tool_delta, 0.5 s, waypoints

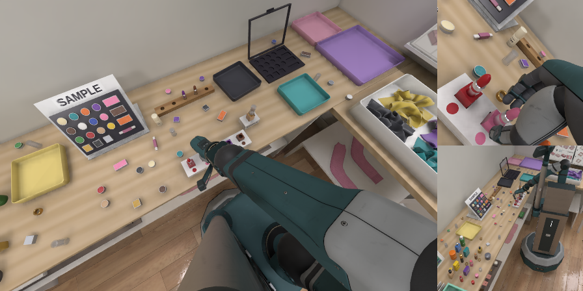R -59 540 174, -1 100 1, -63 -2 77, 35, tips 15 22 124, 20 72 125, 4 72 125. Base. Head 52 69. Camera 605, 0 93 36, 100 0 0

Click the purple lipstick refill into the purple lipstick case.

R499500492500500500494t500503499i501497500m500498500
